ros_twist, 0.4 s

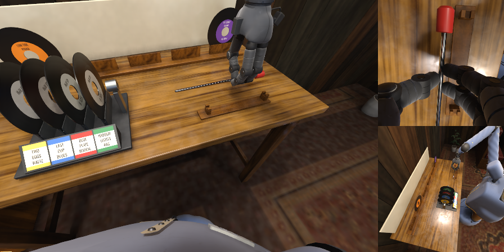R 550 -84 871, 0 0 -100, -89 -45 0, 1, tips 0 -13 176, 15 11 178, -15 11 178. Base. Head 8 50. Camera 130 8 1116, 64 9 -77, 14 -99 0

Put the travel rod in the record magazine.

twist: {linear: {x: 0.004, y: 0.095, z: 0.017}, angular: {x: 0.00, y: 0.00, z: 0.00}}
gripper: {position: 0.000}
thumb: {thumb_x: 0.000, thumb_y: 0.000, thumb_z: 0.000}
index: {index_x: 0.000, index_y: 0.000, index_z: 0.000}
middle: {middle_x: 0.000, middle_y: 0.000, middle_z: 0.000}
cmd_vel: {linear: {x: 0.000, y: 0.000}, angular: {z: 0.000}}
head: {pan: 0.00, tilt: 0.00}
